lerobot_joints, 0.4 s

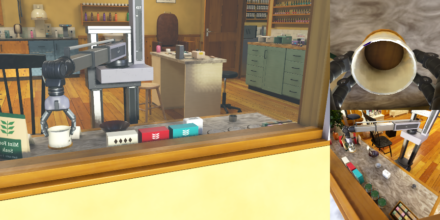R joints 27 226 226 0 -90 -112, 877 -430 115, 0 0 -100, 10 100 0, 78, tips 19 -49 146, 18 45 147, -18 45 147, -18 -48 147. Torso joints 691. Camera 2178 -479 537, -90 35 -26, 36 93 0
{"j1.pos": 27.5, "j2.pos": 226.5, "j3.pos": 226.5, "j4.pos": 0.1, "j5.pos": -90.1, "j6.pos": -112.0, "grip.pos": 62, "thumb_x.pos": 18.9, "thumb_y.pos": -48.5, "thumb_z.pos": 146.5, "index_x.pos": 18.4, "index_y.pos": 45.2, "index_z.pos": 146.7, "middle_x.pos": -18.4, "middle_y.pos": 44.5, "middle_z.pos": 146.8, "ring_x.pos": -18.4, "ring_y.pos": -47.6, "ring_z.pos": 146.7, "t1.pos": 691.1}

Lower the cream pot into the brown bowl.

{"j1.pos": 27.5, "j2.pos": 226.5, "j3.pos": 226.5, "j4.pos": 0.1, "j5.pos": -90.1, "j6.pos": -112.0, "grip.pos": 50, "thumb_x.pos": 18.5, "thumb_y.pos": -30.8, "thumb_z.pos": 145.0, "index_x.pos": 18.4, "index_y.pos": 16.3, "index_z.pos": 141.9, "middle_x.pos": -18.4, "middle_y.pos": 16.9, "middle_z.pos": 142.0, "ring_x.pos": -18.4, "ring_y.pos": -16.9, "ring_z.pos": 141.8, "t1.pos": 717.1}
